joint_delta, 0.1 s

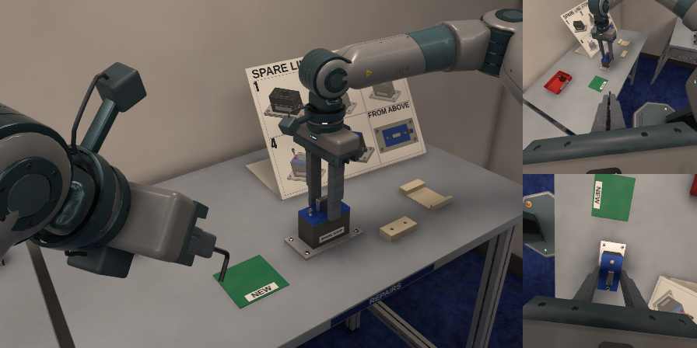R joints 107 53 -102 115 -80 88 -11, 538 -289 76, 0 0 -100, 95 -32 0, 47. L joints 88 52 -46 133 -69 77 12, 436 105 284, 18 -68 -71, -97 -26 0, 4. Torso joints 605. Base. Camera 122 359 586, 57 -65 -49, -77 -64 -5

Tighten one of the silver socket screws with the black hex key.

R498500500500499499495515 L500500500499500500500496 B500500500
